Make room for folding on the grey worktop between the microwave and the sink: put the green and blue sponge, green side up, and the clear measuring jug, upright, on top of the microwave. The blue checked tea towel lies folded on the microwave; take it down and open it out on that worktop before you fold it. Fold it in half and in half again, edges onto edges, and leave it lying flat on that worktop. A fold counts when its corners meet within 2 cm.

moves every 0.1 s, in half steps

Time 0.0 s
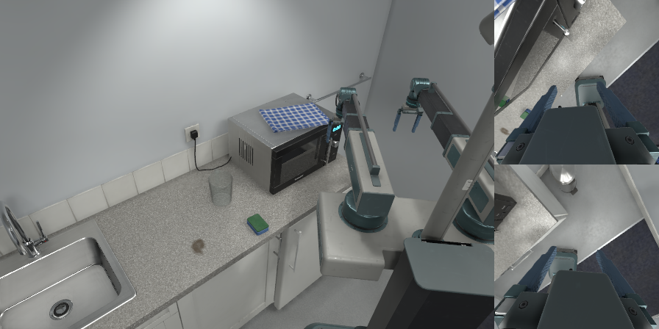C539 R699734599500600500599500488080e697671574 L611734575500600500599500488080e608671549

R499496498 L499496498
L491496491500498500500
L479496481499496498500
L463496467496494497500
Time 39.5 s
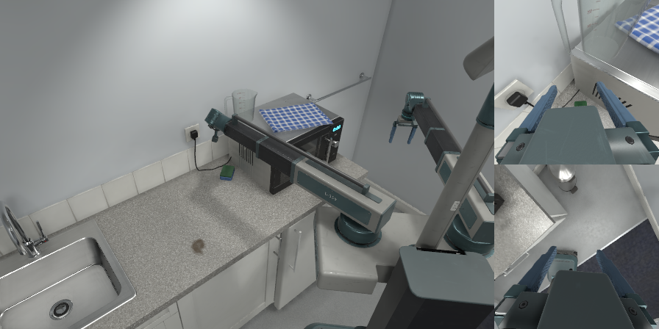C539 R698753599500600500599500488080e697688574 L476731602513565575599500483080e486688537

R501554497e500544500 L503546496e501544502
R501552497e501542502 L501544497e499542503
R504552498e501544502 L501544497e499544503
R504552498e501544502 L501544497e499544503
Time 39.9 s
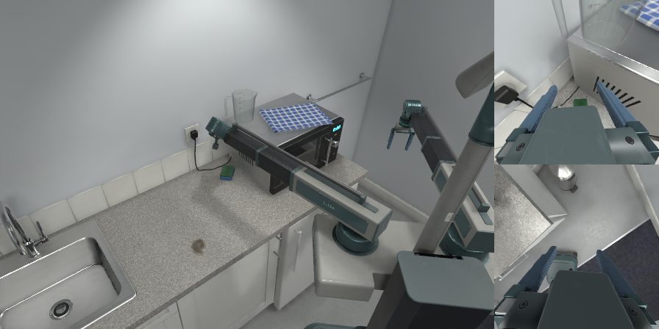C539 R698761599500600500599500488080e697698574 L476740602513565575599500483080e486698537

R501552497e500542500 L501544497e501542502
R501552497e500542500 L501544497e499542503
R501552497e500542500 L503544496e501542502
R502552499e500542500 L504544498e501542502
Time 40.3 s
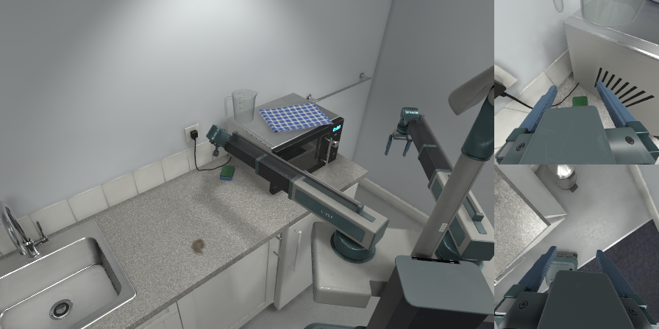C539 R698772599500600500599500488080e697708574 L476751602513565575599500483080e486708537

R501552497e500544500 L502546499e499544503
R501552497e500544500 L501546497e499544503
R501552497e500542500 L501544497e500542500
R502554499e501544502 L501546497e499544503
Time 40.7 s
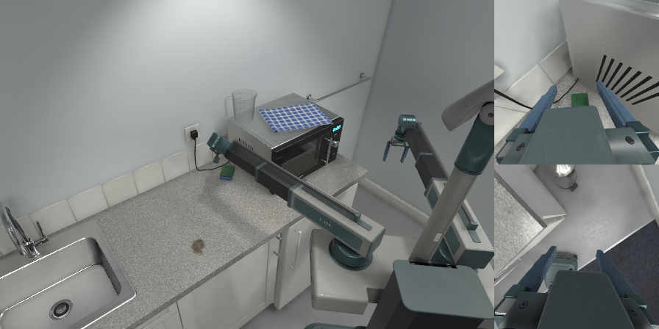C539 R698783599500600500599500488080e697718574 L476761602513565575599500483080e486718537

R502552499e501542502 L501544497e501542502
R501554497e500542500 L503546496e501542502
R503554496e500542500 L503546496e501542502
R503552496e500542500 L502544499e499542503
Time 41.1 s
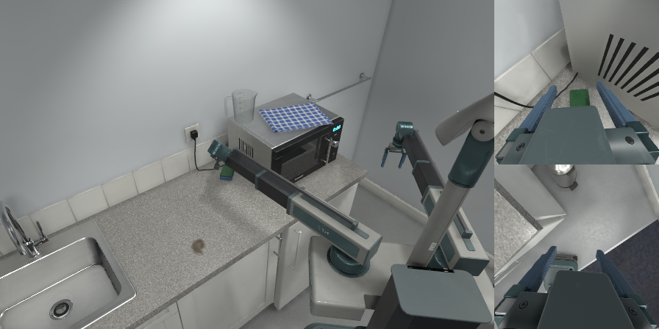C539 R698792599500600500599500488080e697728574 L476771602513565574599500483080e486728537

R502554499e500542500 L502544499e499542503
R502552499e501542502 L501544497e499542503
R501552497e500542500 L501544497e501542502
R501550497e500542500 L501542497e500542500
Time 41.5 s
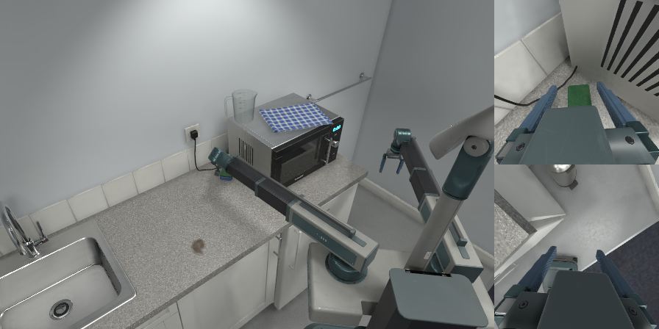C539 R699801599500600500599500488080e697738574 L476780602513565575599500483080e486738537

R501546497e500544500 L501538497e499544498
R502536499e500540500 L501530497e498540496
R502524499e500528500 L502520499e499528498
R501510497e500514500 L502508499e500514500
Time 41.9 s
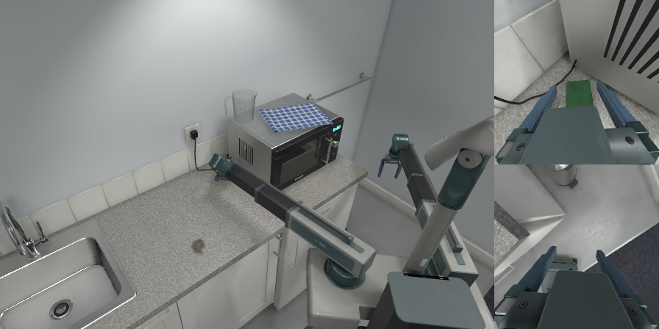C539 R699810599500600500599500488080e697747574 L476788602513564576599500483080e486747536

hold
L503496496
hold
hold
hold
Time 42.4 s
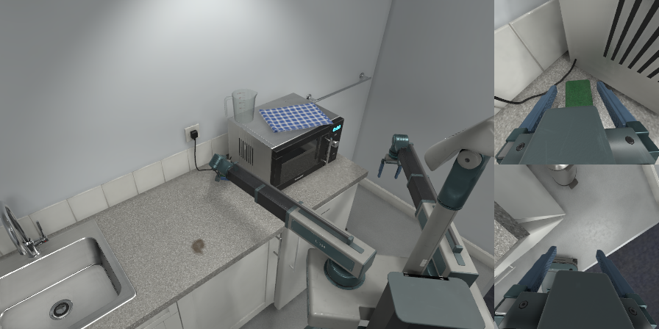C539 R698810599500600500599500488080e697747574 L476788602513564576599500483080e486747536

R502502499 L501500497
R502514499e500518500 L501514497e498518501
R501532497e500532500 L501530497e499532503
R501544497e500542500 L502542499e499542503
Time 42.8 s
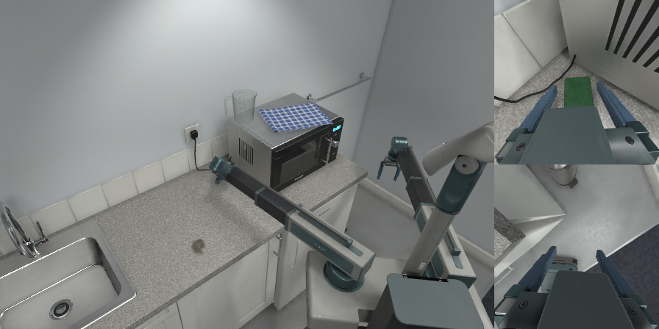C539 R698815599500600500599500488080e697751574 L476793602513564576599500483080e486751536

R502550499e500544500 L502548499e500544504
R502546499e500544500 L502544499e500544504
R501540497e500542500 L501536497e499542498
R501524497e500528500 L501520497e499528498
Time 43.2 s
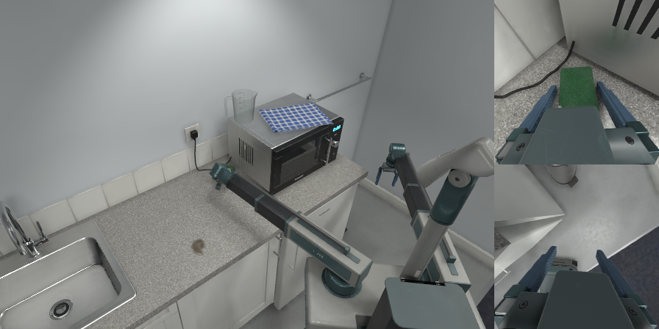C539 R698825599500600500599500488080e697761574 L476803602513564576599500483080e486761536

hold
hold
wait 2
L501496497500500500497
hold
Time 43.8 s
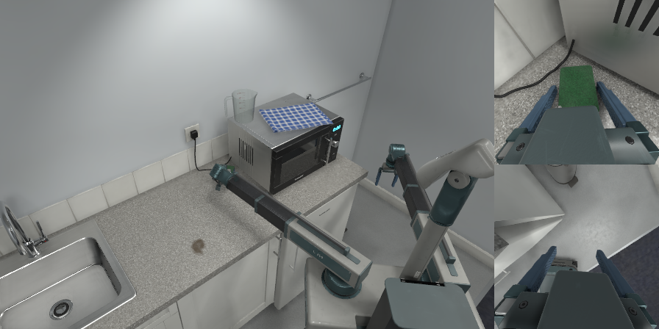C539 R698825599500600500599500488080e697762574 L476803602513564576599500483080e486762536

L501496497499498498500
L502496499499498498497
L502494499
L502494499500500500497
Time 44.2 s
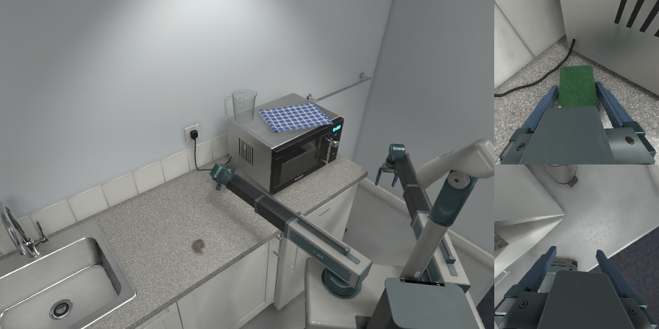C539 R698825599500600500599500488080e697762574 L476803602513564576599499484075e486762536

hold
L501496497500500500497
hold
L501494497499498498497
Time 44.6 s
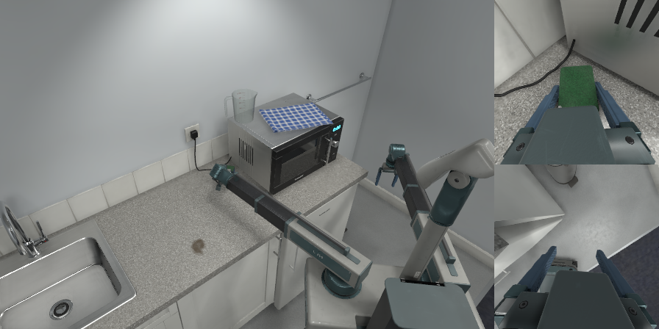C539 R698825599500600500599500488080e697762574 L476803602513564576599499484069e486762536

hold
L501496497500500500497
L501496497500500500500
L502496499500500500497
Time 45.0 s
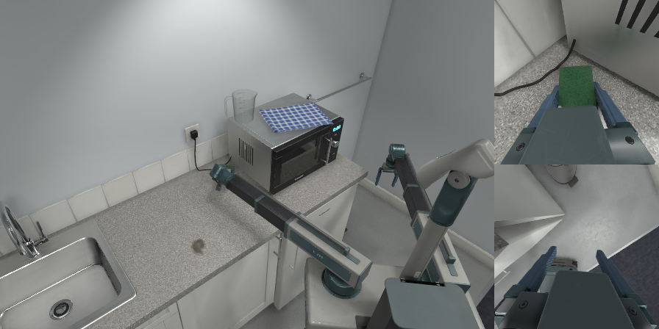C539 R699825599500600500599500488080e697762574 L476803602513564576599498485063e486762536

hold
L502496499500500500497
L501494497
R502492499 L501490497500500500497
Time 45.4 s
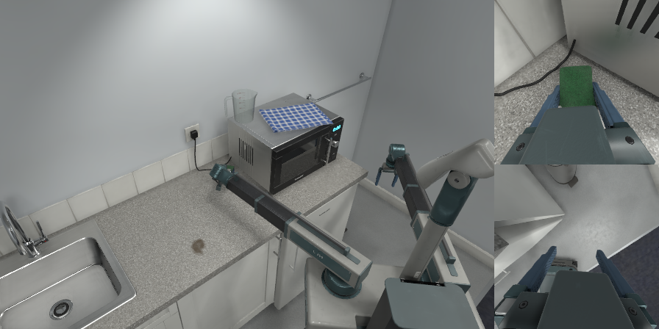C539 R698825599500600500599500488080e697762574 L476803602513564576599498485059e486762536

R502484499e500488500 L501484497e500488500
R501476497e500480500 L502476499e501480502
R501468497e500472500 L502466499e501472502
R501460497e500464500 L501458497500500500497e500464500
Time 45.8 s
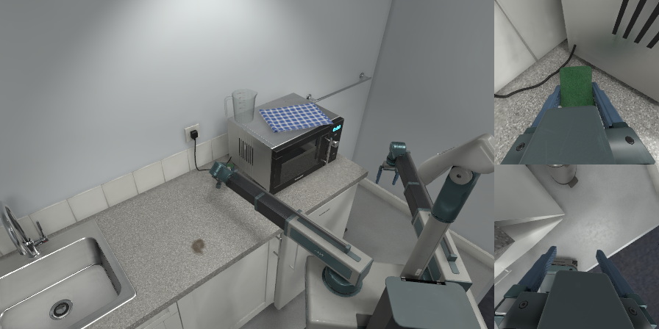C539 R699822599500600500599500488080e697758574 L476799602513564576599498485057e486758536

R501452497e500460500 L501450497500500500496e499460498
R502446499e500456500 L501444497e501456497
R502438499e501456502 L501438497e500456496
R501440497e500458500 L502440499e500458496
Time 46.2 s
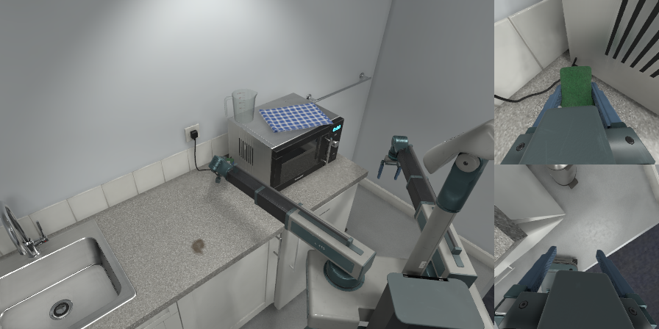C539 R699811599500600500599500488080e697748574 L476788602513563577599498485054e486748536

R501442497e500458500 L502446499e500458500
R502440499e500458500 L501446497e500458500
R502440499e500458500 L501446497e502458499
R501442497e500458500 L501446497e500458500
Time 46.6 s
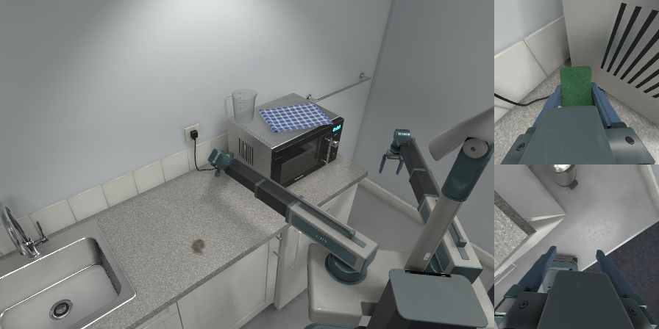C539 R699801599500600500599500488080e697738574 L476778602513563577599498485054e486738536

R501440497e500456500 L502446499e501456502
R501440497e500456500 L502446499e503456501
R501442497e500458500 L503448496e502458499
R502440499e500456500 L503446496e502456499
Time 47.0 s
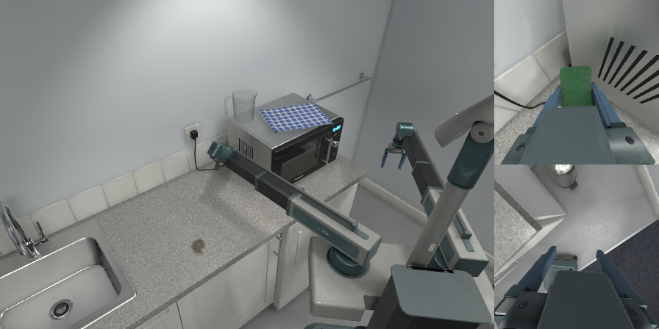C539 R698791599500600500599500488080e697728574 L476768602513563577599498485054e486728536

R502440499e501458502 L501446497e500458500
R501440497e500458500 L502446499e500458500
R501442497e500458500 L501446497e500458500
R501438497e500458500 L501444497e501458497
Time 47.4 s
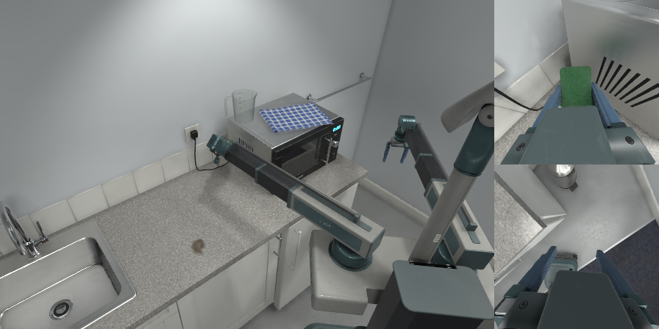C539 R698782599500600500599500488080e697718574 L476759602513563577599498485054e486718536

R502440499e500456500 L501444497e500456500
R502438499e500458500 L502444499e502458499
R501442497e500458500 L502448499e501458502
R501440497e500458500 L503446496e502458499
